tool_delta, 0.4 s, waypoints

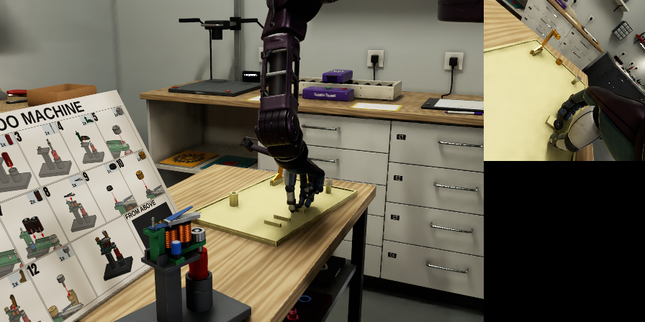R 114 378 1030, 0 100 0, 62 0 78, 29, tips 13 18 105, 20 60 105, 6 60 106, -9 34 56, -18 32 50. Base. Camera 402, 0 27 96, 100 0 0

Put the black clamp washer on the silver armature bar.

R500500500499500501486t500506500i500492500m500493500r500500500l500500500 B500500500
